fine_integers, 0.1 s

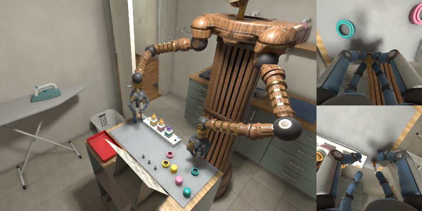R 541 -415 195, 0 0 -100, -34 -94 0, 65, tips 0 -42 179, 42 0 179, 0 42 179, -42 0 179. L 466 138 74, 0 -1 -100, 66 -75 1, 26, tips 0 22 178, 22 0 179, 0 -23 179, -23 0 179. Base. Camera 1235 554 1058, -56 -60 -57, -74 67 2
54123,-41494,19454,30917,-5392,26,6490,0,-4210,17914,4244,33,17907,-9,4240,17886,-4211,-24,17878,46613,13804,7409,29347,11044,22,2558,0,2176,17848,2234,-4,17868,-6,-2343,17871,-2252,18,17880,0,0,0

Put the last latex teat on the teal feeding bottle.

54153,-41569,19413,30923,-5395,25,6461,0,-4217,17929,4321,33,17933,-9,4286,17936,-4149,-24,17905,46549,9861,10614,29379,11052,-15,1099,0,1788,17666,1621,-26,17589,-3,-1715,17584,-1595,12,17599,-1,-2,5
